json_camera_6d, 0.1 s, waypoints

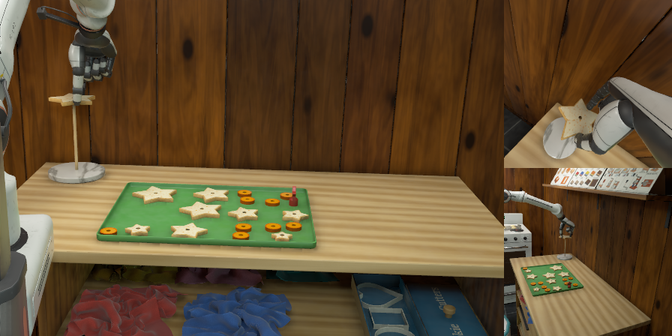R -449 -193 1765, -17 95 28, -11 -30 95, 43, tips 21 22 176, 21 110 178, 9 63 90, -15 60 80, -31 60 72. Base. Camera 573, 3 -96 -29
{"arm": {"position": [-0.449, -0.193, 1.765], "rotation": [-0.979, -0.130, -0.156, -0.111, -0.297, 0.949], "gripper": 0.043, "thumb": [0.021, 0.022, 0.176], "index": [0.021, 0.110, 0.178], "middle": [0.009, 0.063, 0.090], "ring": [-0.015, 0.060, 0.080], "little": [-0.031, 0.060, 0.072]}, "base": [0.000, 0.000, 0.000]}

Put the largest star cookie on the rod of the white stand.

{"arm": {"position": [-0.450, -0.182, 1.768], "rotation": [-0.980, -0.132, -0.148, -0.103, -0.300, 0.948], "gripper": 0.028, "thumb": [0.022, 0.033, 0.175], "index": [0.022, 0.100, 0.177], "middle": [0.009, 0.063, 0.090], "ring": [-0.015, 0.061, 0.080], "little": [-0.030, 0.059, 0.073]}, "base": [0.001, 0.000, 0.000]}
